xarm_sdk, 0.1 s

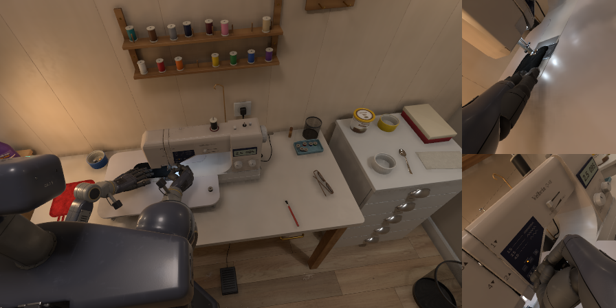R 495 -168 912, 90 36 -24, 37 -93 0, 0, tips 21 44 80, 17 47 124, 6 43 74, -10 40 66, -22 38 60. L 468 32 797, 15 -7 -99, -72 67 -16, 29, tips 56 -104 74, 27 -144 97, 5 -153 102, -18 -145 98, -40 -123 85. Base. Camera -173 -343 1749, 64 -5 -77, -12 -99 -4
right.set_servo_cartesian([494.6, -167.6, 912.3, 179.4, -76.3, 22.2])
right.set_gripper_position(0)
right.move_thumb(21.1, 44.0, 80.2)
right.move_index(17.3, 46.9, 124.2)
right.move_middle(6.0, 43.4, 74.3)
right.move_ring(-9.8, 40.1, 66.3)
right.move_little(-21.9, 38.4, 59.8)
left.set_servo_cartesian([467.6, 31.7, 796.6, -170.8, 3.2, -132.4])
left.set_gripper_position(260)
left.move_thumb(55.7, -104.0, 74.2)
left.move_index(27.3, -143.7, 96.6)
left.move_middle(4.9, -153.1, 101.8)
left.move_ring(-17.5, -145.0, 97.5)
left.move_little(-39.7, -122.6, 85.2)
base.move(0.0, 0.0, 0.0)

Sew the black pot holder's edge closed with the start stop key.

right.set_servo_cartesian([494.9, -167.8, 912.1, 179.4, -76.3, 22.1])
right.move_thumb(21.5, 44.4, 79.7)
right.move_index(16.9, 47.7, 124.8)
right.move_middle(6.1, 43.4, 74.2)
right.move_ring(-9.5, 39.8, 66.8)
right.move_little(-21.8, 38.6, 59.3)
left.set_servo_cartesian([468.2, 32.9, 793.9, -171.9, 3.0, -132.4])
left.set_gripper_position(240)
left.move_thumb(55.8, -104.2, 74.3)
left.move_index(27.2, -143.6, 96.7)
left.move_middle(4.9, -148.5, 106.7)
left.move_ring(-17.7, -144.6, 97.9)
left.move_little(-39.7, -122.5, 85.3)
